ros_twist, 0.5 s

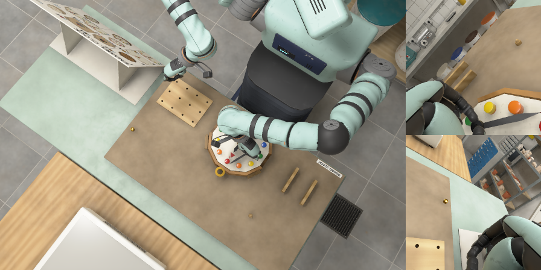R 403 -299 144, 0 0 -100, 76 -65 0, 0, tips 12 34 90, 16 41 91, 5 38 53. L 460 43 80, 0 0 -100, -1 -100 0, 3, tips 14 -26 91, 16 -46 91, 6 -37 52. Base. Camera 753 43 1289, -21 -13 -97, -57 82 1

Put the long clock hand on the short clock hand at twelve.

right_twist: {linear: {x: 0.000, y: 0.000, z: 0.000}, angular: {x: 0.00, y: 0.00, z: 0.00}}
right_gripper: {position: 0.000}
right_thumb: {thumb_x: 0.000, thumb_y: 0.000, thumb_z: 0.000}
right_index: {index_x: 0.000, index_y: 0.000, index_z: 0.000}
right_middle: {middle_x: 0.000, middle_y: 0.000, middle_z: 0.000}
left_twist: {linear: {x: -0.051, y: -0.077, z: 0.003}, angular: {x: 0.00, y: 0.00, z: 0.65}}
left_gripper: {position: 0.000}
left_thumb: {thumb_x: 0.000, thumb_y: -0.002, thumb_z: 0.000}
left_index: {index_x: 0.000, index_y: 0.000, index_z: 0.000}
left_middle: {middle_x: 0.000, middle_y: 0.000, middle_z: 0.000}
cmd_vel: {linear: {x: 0.000, y: 0.000}, angular: {z: 0.000}}
